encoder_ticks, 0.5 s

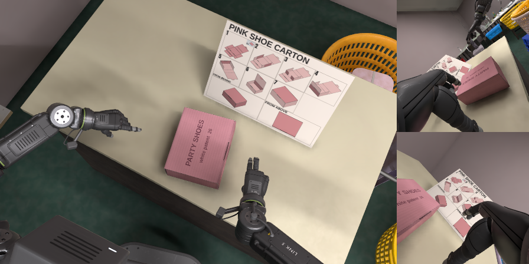R joints 18 76 -58 136 -12 -56 89, 428 -261 178, 38 0 -93, 93 2 38, 81, tips 13 -11 103, 20 90 104, 5 90 105, -8 34 56, -18 33 50. L joints 33 50 -50 96 107 -45 -62, 488 135 157, 11 -36 -93, -26 89 -38, 60, tips 12 10 103, 13 -89 104, 5 -37 62, -8 -34 56, -18 -33 50. Torso joints 761. Base. Camera 120 -180 1281, 35 8 -93, 22 -97 0
2248,2916,1390,3591,1911,1412,3058,81,13,-11,103,20,90,104,5,90,105,-8,34,56,-18,33,50,2425,2622,1484,3143,3260,1536,1339,60,12,10,103,13,-89,104,5,-37,62,-8,-34,56,-18,-33,50,761,0,0,2048

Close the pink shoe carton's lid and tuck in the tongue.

done
